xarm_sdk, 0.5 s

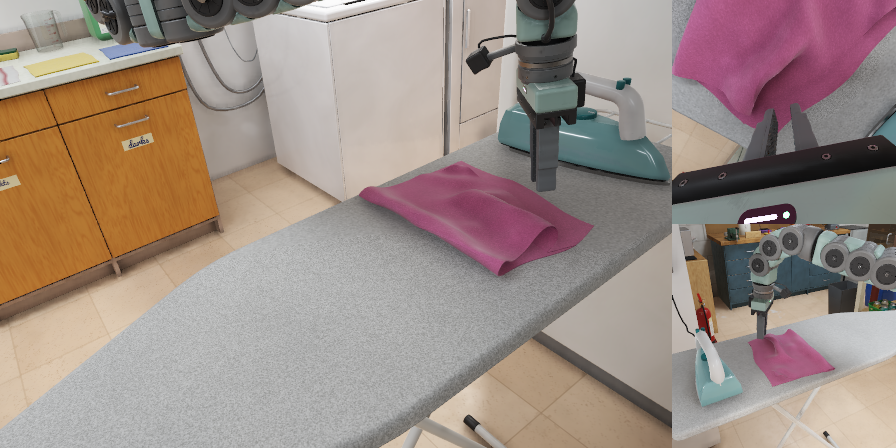R 791 190 945, 8 4 -100, -60 80 -2, 20. Base. Camera 1024 -458 1302, -60 60 -54, 75 66 -10
arm.set_servo_cartesian([791.4, 190.1, 944.6, -179.0, 5.3, -143.1])
arm.set_gripper_position(151)
base.move(0.0, 0.0, 0.0)

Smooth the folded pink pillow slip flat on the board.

arm.set_servo_cartesian([785.0, 175.6, 929.9, -178.5, 2.5, -131.7])
arm.set_gripper_position(0)
base.move(0.2, -0.1, 0.0)
